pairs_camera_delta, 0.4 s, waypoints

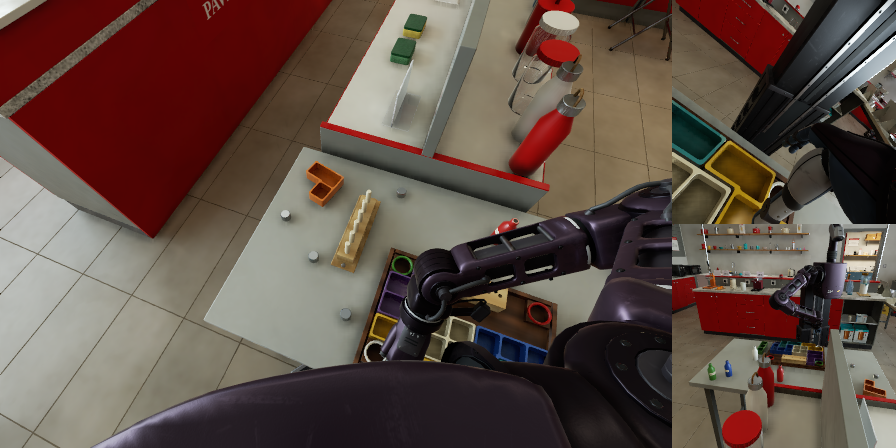R 124 239 551, 5 46 88, -43 81 -40, 80, tips 12 -7 104, 20 86 105, 5 86 105, -8 34 56, -18 33 50. Base. Camera 698, 0 -48 -88

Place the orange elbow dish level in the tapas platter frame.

position x=-67 y=-15 z=+1 rotation rx=-11.4 ry=+4.5 rz=+18.5 grip=+1 thumb thumb_x=-1 thumb_y=-1 thumb_z=-1 index index_x=+1 index_y=+0 index_z=+0 middle middle_x=+0 middle_y=+0 middle_z=+0 ring ring_x=+0 ring_y=+0 ring_z=+1 little little_x=+0 little_y=-1 little_z=+0
